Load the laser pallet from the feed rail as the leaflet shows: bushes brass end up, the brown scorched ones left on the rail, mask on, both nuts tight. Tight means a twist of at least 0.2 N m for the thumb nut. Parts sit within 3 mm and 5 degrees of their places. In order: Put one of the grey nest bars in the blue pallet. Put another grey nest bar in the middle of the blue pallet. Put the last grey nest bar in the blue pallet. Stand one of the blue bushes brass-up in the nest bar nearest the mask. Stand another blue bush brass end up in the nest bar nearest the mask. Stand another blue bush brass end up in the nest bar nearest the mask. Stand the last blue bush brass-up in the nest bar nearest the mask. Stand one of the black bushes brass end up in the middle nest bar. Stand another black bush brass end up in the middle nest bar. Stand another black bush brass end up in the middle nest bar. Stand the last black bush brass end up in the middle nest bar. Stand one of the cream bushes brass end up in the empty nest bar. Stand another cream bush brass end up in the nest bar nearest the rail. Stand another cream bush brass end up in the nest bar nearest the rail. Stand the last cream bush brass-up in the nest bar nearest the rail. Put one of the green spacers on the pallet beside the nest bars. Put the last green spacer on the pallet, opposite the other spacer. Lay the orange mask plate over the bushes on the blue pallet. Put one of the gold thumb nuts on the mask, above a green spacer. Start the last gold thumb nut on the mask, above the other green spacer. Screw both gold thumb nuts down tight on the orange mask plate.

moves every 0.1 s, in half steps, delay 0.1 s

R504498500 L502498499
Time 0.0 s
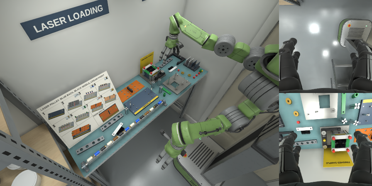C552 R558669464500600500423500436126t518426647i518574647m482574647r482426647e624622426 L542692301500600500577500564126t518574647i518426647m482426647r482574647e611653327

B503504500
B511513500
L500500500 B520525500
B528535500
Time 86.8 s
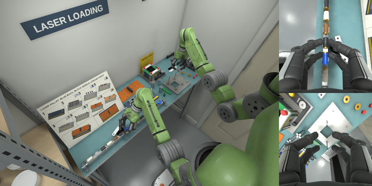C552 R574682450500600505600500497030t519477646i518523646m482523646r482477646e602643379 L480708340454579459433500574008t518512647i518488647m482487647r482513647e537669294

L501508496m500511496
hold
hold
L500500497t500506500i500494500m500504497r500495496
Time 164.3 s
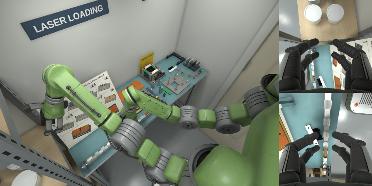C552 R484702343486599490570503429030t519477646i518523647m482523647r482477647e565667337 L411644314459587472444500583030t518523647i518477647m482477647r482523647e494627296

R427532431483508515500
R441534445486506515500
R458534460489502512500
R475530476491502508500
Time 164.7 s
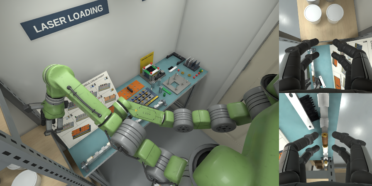C552 R468709329478595480567500425030t519477646i518523647m482523647r482477647e558667333 L411644314458586472444500583030t518523647i518477647m482477647r482523647e495627296

R488524489
R497512498
R500502500
Re506474502
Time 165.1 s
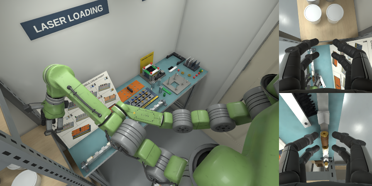C552 R465714327475594478566500425030t519477646i518523647m482523647r482477647e557668332 L411643315458586472444500583030t518523647i518477647m482477647r482523647e495627296

Re506472502
Re506472502
Re504474501
R504498501 L506496499
R506498502 L509496502
Re506474502
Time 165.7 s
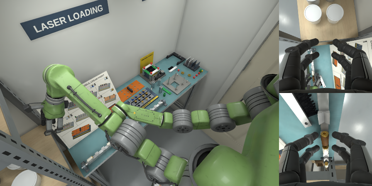C552 R465714327475594478566500425030t519477646i518523647m482523647r482477647e557668332 L411643315458586472444500583030t518523647i518477647m482477647r482523647e495627296

Re504474501
Re504472501
Re504472501
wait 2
R504494501499500502500
hold
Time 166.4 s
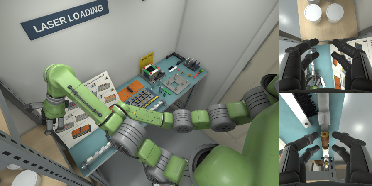C552 R465714327475594478566500425030t519477646i518523647m482523647r482477647e557668333 L411643315458586472444500583030t518523647i518477647m482477647r482523647e495627297

R504496501
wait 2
Rm500496500r500504500
Rm500497501r500503501
Rm500497501r500503501
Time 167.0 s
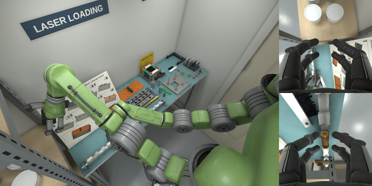C552 R466713327474594477566500425030t519477646i518523647m482522647r482478647e558668333 L411643315458586472444500583030t518523647i518477647m482477647r482523647e495627297

Rm500497500r500503500
Rm500496500r500504500
Rm500495499r500505499
Rm500496500r500505500
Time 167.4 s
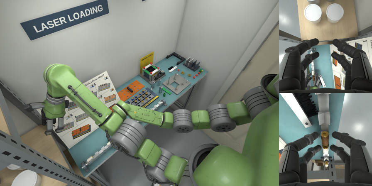C552 R466713327474594477566500425030t519477646i518523647m482518648r482482648e558668333 L412643315458586472444500583030t518523647i518477647m482477647r482523647e495627297

Rm500495499r500505499
Rm500495499r500504499
Rr500505499
Rm500495499r500505499
hold
R503496500r500506498
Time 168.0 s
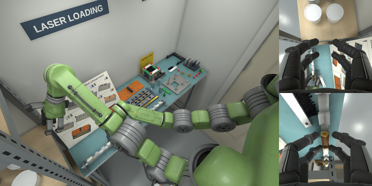C552 R466713327474594477566500425030t519477646i518523647m482514647r482486647e558668333 L412643315458586472444500583030t518523647i518477647m482477647r482523647e495627297

R503490500m500495499r500507498
R504482501m500494498
R508470506504498498500
R512464517509494494500
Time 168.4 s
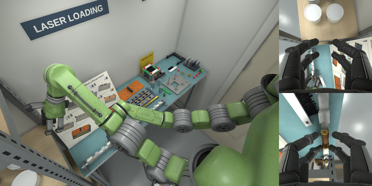C552 R466711327474594477566500425030t519477646i518523647m482514648r482487647e557668333 L411643315458586472444500583030t518523647i518477647m482477647r482523647e495627297

R520466533518488486500
R530474550527484478500
R537480564535478474500
R544488571542474472500
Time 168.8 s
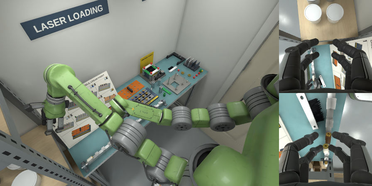C552 R470705334485598488572502431030t519477646i518523647m482514648r482487648e554661333 L412643315458586472444500583030t518523647i518477647m482477647r482523647e495627297

R547492574546474470500
R545492572547474468500
R545492572549474469500
R548492572551474473500
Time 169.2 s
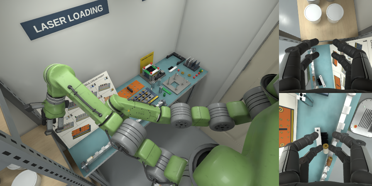C552 R479703351506598519585505447030t519477646i518523647m482514648r482487648e552653332 L412643315458586472444500583030t518523647i518477647m482477647r482523647e495627297

R550494573551474473500
R550496573551476476500
R550498573554476478500
R550498573554476478500
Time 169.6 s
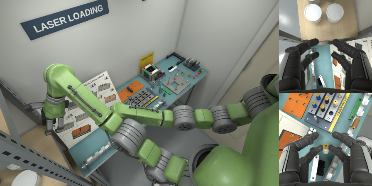C552 R489702369516582555594504466030t519477646i518523647m482514648r482487648e557656329 L411643315458586472444500583030t518523647i518477647m482477647r482523647e495627297

R548502569551478483500
R544508564547480488500
R536514552540484490500
R530520540532488494500
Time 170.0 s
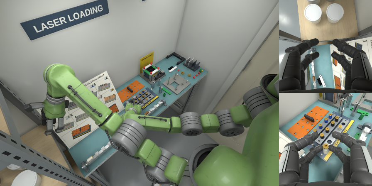C552 R499702385513555583599501484030t519477646i518523647m482514648r482487648e568669328 L412643315458586472444500583030t518523647i518477647m482477647r482523647e495627297

R519524525521492496500
R510522510
R505514504
R504506501503500500500
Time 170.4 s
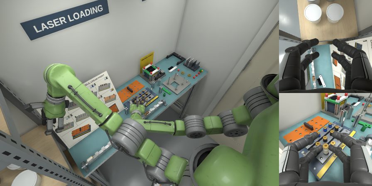C552 R503706391509541591599500490030t519477646i518523647m482514648r482487648e574676329 L412643315458586472444500583030t518523647i518477647m482477647r482523647e495627297

hold
hold
R502500497504500501500
R502502494507500500500
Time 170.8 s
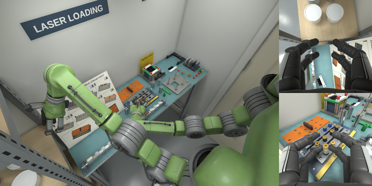C552 R503707391510540591599500490030t519477646i518523647m482514648r482487648e574677329 L411643315458586472444500583030t518523647i518477647m482477647r482523647e495627297

R501506496506500499500
R503510500
R503512500
R504514501
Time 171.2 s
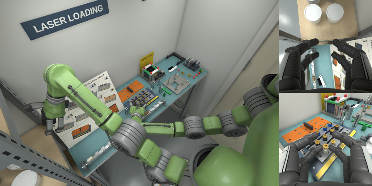C552 R502708390510536593599500490030t519477646i518523647m482514648r482487648e573677328 L411643315458586472444500583030t518523647i518477647m482477647r482523647e495627297

R503514500
R503510500
R503504500
hold
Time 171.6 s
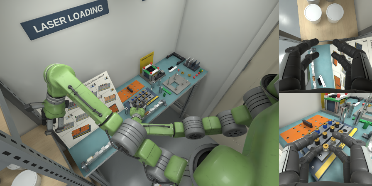C552 R502712390510536593599500490030t519477646i518523647m482514648r482487648e573678328 L412643315458586472444500583030t518523647i518477647m482477647r482523647e495627297

hold
Rm500498500r500501500 L520508487501500498500t500505500i500495500m500495500r500504500
R503498500m500500501r500501500 L535522474
Rt500499500i500501500m500501500r500499500 L540546470502498497500i500496500
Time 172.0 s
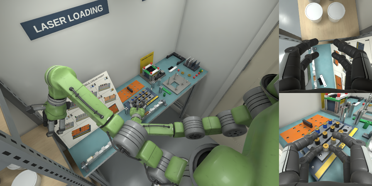C552 R502712390510536593599500490030t519477646i518523647m482515648r482486648e573678328 L414645313459587473444500583035t518526647i518475647m482475647r482525647e496628296

Rt500498500i500502500m500501499r500498500 L543572470504494495500
R503496500t500497500i500503500m500502499r500497500 L541598469504492495500
R503494500t500499500i500501500 L540616468504492495500
R503488500t500501500i500499500m500504500r500497499 L541620463502492497500
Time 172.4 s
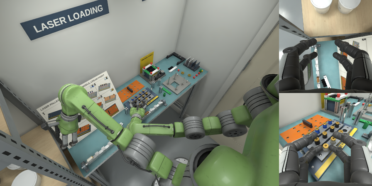C552 R503711390510536593599500490034t519475646i518525647m482516647r482484648e573678328 L422663306462589474441499581040t518528647i518472647m482472647r482527647e504642289

R504480501t500503500i500498500m500507499r500493499 L541618463502490497500
R511468506497498500500 L537610468501490496500
R522462514493498502500 L531602473499492494500
R539462532486498505500 L523586483501494496500
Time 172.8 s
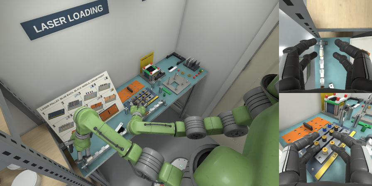C552 R504706391509538592600500490030t519477646i518523647m482522647r482478647e575677328 L430689299466590473436499577040t518528647i518472647m482472647r482527647e513661282

R558466546481496505500 L514568491500496497500
R574466561476496505500 L508548496
R585468570472498504500 L506532499
R588466572472500504500m500499500
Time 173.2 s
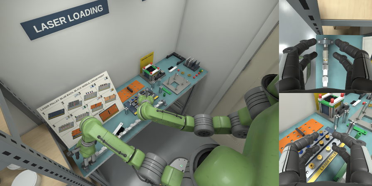C552 R517699402504553585600503493030t519477646i518523647m482524647r482477647e587679332 L433703297468590472434500575040t518528647i518472647m482472647r482527647e517669280

R587464571472500504500 L503504500
R585460570473502502500
R585458570474502501500e522468534 Le499502502
R582454570476504499500
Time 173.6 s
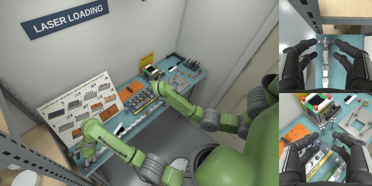C552 R536692418503570572600504493030t519477646i518523647m482523646r482477647e597677339 L433704297468590472434500575040t518528647i518472647m482472647r482527647e517671280

R581452569477504500500
R577454564478504499500
R569456558480502497500
R558468549483502499500
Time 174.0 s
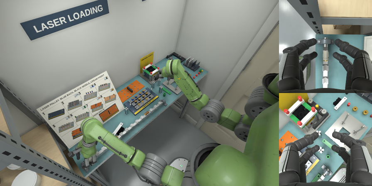C552 R553682432504581558600501490030t519477646i518523647m482523646r482477647e600669348 L433704297468590472434500575040t518528647i518472647m482472647r482527647e517671280

R546484538486502499500
R530500523490502500500
R516512509
R508510503 L502498497
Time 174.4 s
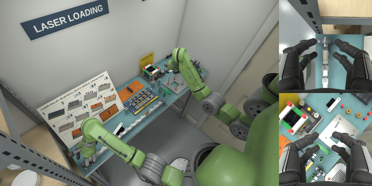C552 R561680440505587550599501489030t519477646i518523647m482523646r482477647e600663356 L433704297468590472434500575040t518528647i518472647m482472647r482527647e517671280

hold
R501498498500500500500
hold
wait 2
R501500498 L500498500
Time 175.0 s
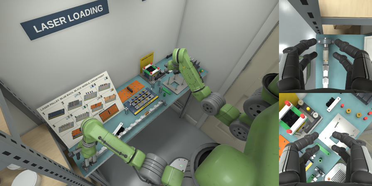C552 R561681440505587550599500489030t519477646i518523647m482523646r482477647e601664356 L433704297468590472434500575040t518528647i518472647m482472647r482527647e518671279

hold
hold
hold
L501514498501498498500t500494500i500506500m500506500r500494500
L500526497503496500500t500488500i500512500m500512500r500488500
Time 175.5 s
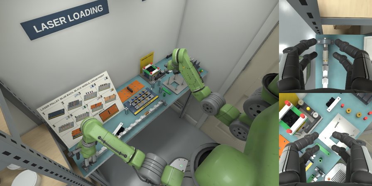C552 R561681440505587550599500489030t519477646i518523647m482523646r482477647e601664356 L432704297468590472434500575040t518528647i518472647m482472647r482527647e517671280

L500524497t500487500i500513500m500513500r500487500
L501516498t500494499i500506499m500506499r500495499
L503510500t500495498i500508497m500508497r500492497
L503504500t500498500i500503500m500503500r500497500
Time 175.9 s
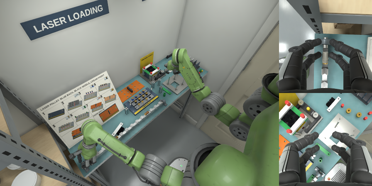C552 R561681440505587550599500489030t519477646i518523647m482523646r482477647e601664356 L432709297469591472433500574016t518516647i518484647m482483647r482516647e517673279

Lt500499500i500502500m500502500r500498500
Lt500496499i500506498m500507498r500493498
L501500498t500492496i500512494m500513494r500486494
Lt500491496i500513494m500514494r500485493
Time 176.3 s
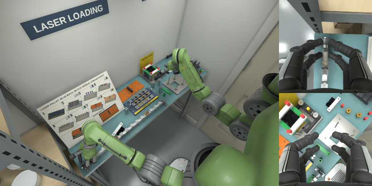C552 R561681440505587550599500489030t519477646i518523647m482523646r482477647e601664356 L432710297469591472433499574009t518513646i518488646m482486646r482514646e518673279

hold
Lt500499500i500501500m500509496r500490496
L501494498t500505502i500493503m500501499r500498499
L501488498
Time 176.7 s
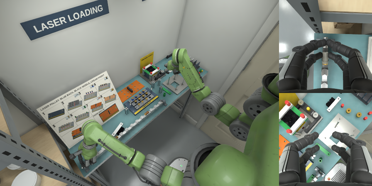C552 R561681440505587550599500489030t519477646i518523647m482523646r482477647e601664356 L432710297469591472433500574000t518508643i518495642m482487645r482513646e517673279

L503478500t500502501i500497502m500505499r500495499
L503468500t500496498i500506498m500511496r500489496
L503470500t500493497i500511495m500515494r500485494
L503482500r500486494
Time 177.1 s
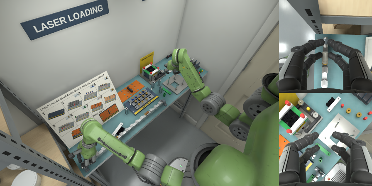C552 R561681440505587550599500489030t519477646i518523647m482523646r482477647e601664356 L432706297469591472433499574003t518511645i518491644m482486646r482513646e517672279

L503498500i500505498
L501510498t500503501i500496501m500504498r500495498
L501512498t500505502i500493503m500502500r500498499
hold
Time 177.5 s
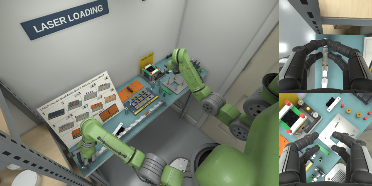C552 R561681440505587550599500489030t519477646i518523647m482523646r482477647e601664356 L432705297469591472433500574000t518508644i518495643m482487645r482513646e517671280

Lt500499500i500501500m500508497r500492497
Lt500493497i500510496m500515494r500486494
Li500510495r500486494
hold
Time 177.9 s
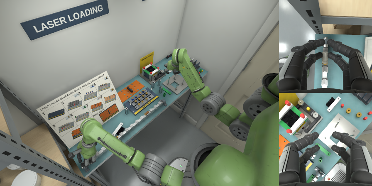C552 R561681440505587550599500489030t519477646i518523647m482523646r482477647e601664356 L432706297469591472433500574000t518509644i518493644m482486646r482513646e517672279

L503504500t500499500i500501499m500509496r500490496
L500512500t500505502i500493503m500501499r500498499
L500516500
L501514498t500502500i500497501m500505498r500496498
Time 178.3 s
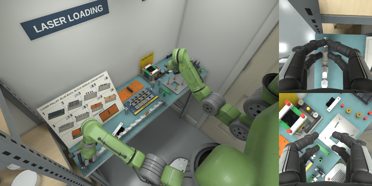C552 R561681440505587550599500489030t519477646i518523647m482523646r482477647e601664356 L432707297469591472433500574000t518509644i518494643m482486646r482513646e517672279

L503510500t500496498i500506497m500512496r500489496
Lt500493497i500510495m500515494r500486494
hold
Li500505498
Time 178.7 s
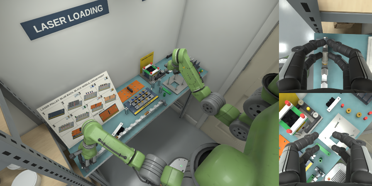C552 R561681440505587550599500489030t519477646i518523647m482523646r482477647e601664356 L432710297469591472433500574000t518508643i518495642m482487645r482513645e517673279

Lt500503502i500496503m500504499r500496499
Lt500505502i500493503m500502500r500498500
hold
Lt500499499i500502499m500508497r500492497
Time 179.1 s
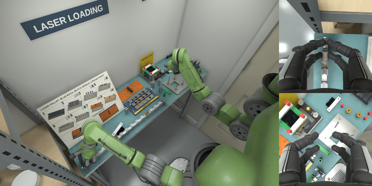C552 R561681440505587550599500489030t519477646i518523647m482523646r482477647e601664356 L432710297469591472433500574002t518510645i518492644m482486646r482513646e517673279

R512496507 Lt500499499i500502499m500506497r500494497
R527490518 L501498498t500504501i500496501m500500499r500501499
R545488534 L501496498t500511503i500487503m500493501r500508501
R561488549498500499500 L501494498t500511502i500486502m500491501r500510501
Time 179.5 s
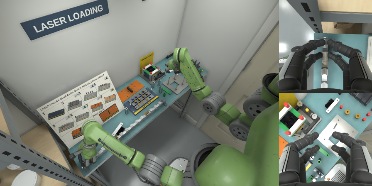C552 R564681442505587550599500489030t519477646i518523647m482523646r482477647e601663357 L432710297469591472433500574004t518512644i518491644m482486645r482513645e517673279

R572486557 L503490500i500490501m500492501
R577484561 L503484500
R570492553 L504474501500496500500
R557502541 L506464502500486500500
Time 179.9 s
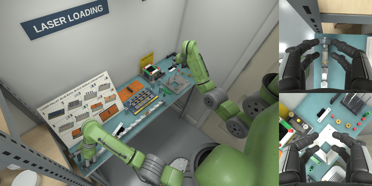C552 R578678454505587549599500489030t519477646i518523647m482523646r482477647e606661364 L432708297469591472433499574028t518522646i518478646m482477647r482523646e517673279

R536512525503500500500 L508464503503472502500
R516522509 L511474506506456502500
R504518501 L512482507510442500500
L511486508514434501500
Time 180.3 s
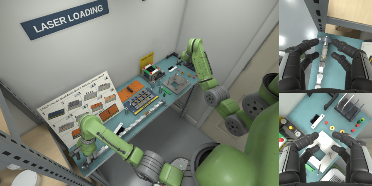C552 R587681461505587549599500489030t519477646i518523647m482523646r482477647e609662366 L434701298474591468419497559029t518523646i518477646m482477647r482523646e514668282

L508488506518430503500
L506488505519428505500
L505488504521430506500
L503486502522432507500
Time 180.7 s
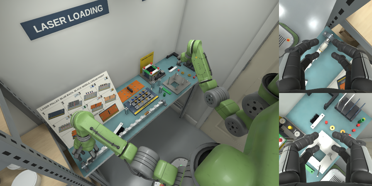C552 R586682461506587549599500489030t519477646i518523647m482523646r482477647e609663366 L436699300488595470401491509029t518523646i518477646m482477647r482523646e508663284

L502486501524432511500
L502486501523432515500
L501488498522432517500
L502490501521432519500
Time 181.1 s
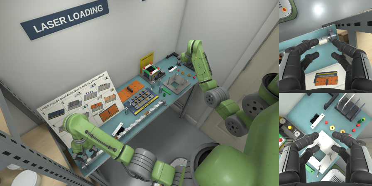C552 R586682461506587549599500489030t519477646i518523647m482523646r482477647e609663366 L436696301492598483412485456029t518523646i518477646m482477647r482523646e506663282

L503492502518432519500
L503494502517432521500
L505496504516432522500
L508500503513432523500
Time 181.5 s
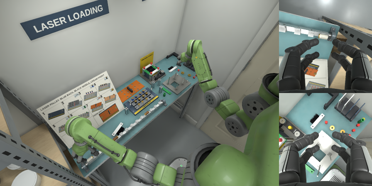C552 R586682461506587549599500489030t519477646i518523647m482523646r482477647e609663366 L436694302484598491449484416029t518523646i518477646m482477647r482523646e509669280

L509504504510430523500
L511510506509430522500
L512516507509430522500
L514524508506430522500
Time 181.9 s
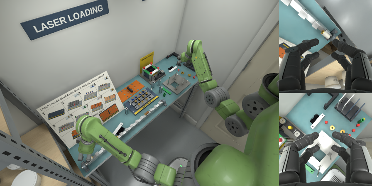C552 R586682461506587549599500489030t519477646i518523647m482523646r482477647e609663366 L438695303472595488501488401029t518523646i518477646m482477647r482523646e512678281

L515532507504434521500
L515540507504440518500
L514548505503450515500
L512554504502462511500
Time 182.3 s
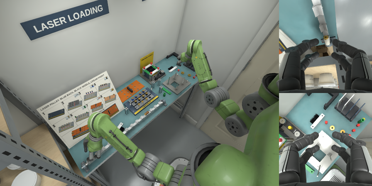C552 R586682461506587549599500489030t519477646i518523647m482523646r482477647e609663366 L440702305466591476551496414029t518523646i518477646m482477647r482523646e516687284

L509548502500476507500
L506536499
L503520500502498501500
L501508498
